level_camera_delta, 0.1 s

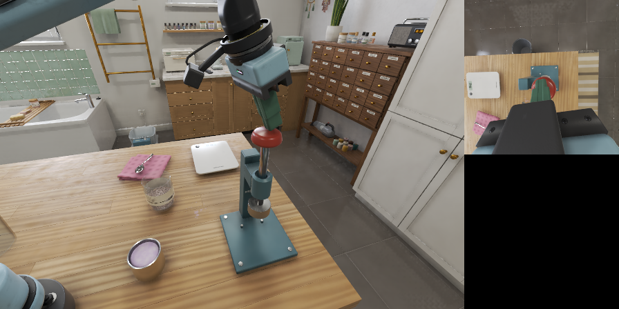R 72 147 332, 37 91 17, 42 0 -91, 0. Camera 486, 0 55 83, 100 0 0

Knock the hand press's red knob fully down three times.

R501550501
